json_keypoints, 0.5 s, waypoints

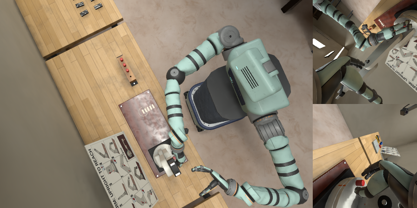R 533 229 900, 34 5 -94, -15 99 0, 33, tips 13 16 104, 18 62 106, 3 62 105. L 493 324 1125, 100 -5 0, 5 100 -1, 81, tips 13 11 103, 18 -89 104, 3 -89 105. Base. Camera 591 94 2055, -5 -14 -99, -94 34 0
{"right": {"points": [492.0, 223.2, 1012.2, 536.7, 202.8, 899.5, 528.9, 255.6, 899.5], "thumb": [12.8, 16.1, 104.0], "index": [17.8, 62.0, 105.6], "middle": [3.1, 62.2, 105.1]}, "left": {"points": [373.4, 330.7, 1125.2, 495.9, 374.4, 1124.7, 490.5, 274.0, 1125.4], "thumb": [12.8, 11.1, 103.1], "index": [17.8, -89.1, 104.1], "middle": [3.2, -89.3, 105.4]}, "base": [0.0, 0.0, 0.000]}

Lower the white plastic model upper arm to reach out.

{"right": {"points": [473.5, 215.3, 1035.9, 518.0, 194.9, 923.2, 510.3, 247.6, 923.1], "thumb": [12.8, 16.3, 105.0], "index": [17.9, 62.1, 105.7], "middle": [3.2, 62.1, 105.1]}, "left": {"points": [373.4, 330.7, 1125.1, 495.9, 374.4, 1124.5, 490.5, 274.0, 1125.2], "thumb": [12.9, 11.4, 102.7], "index": [17.7, -89.1, 104.0], "middle": [3.3, -89.3, 105.4]}, "base": [0.0, 0.2, 0.000]}
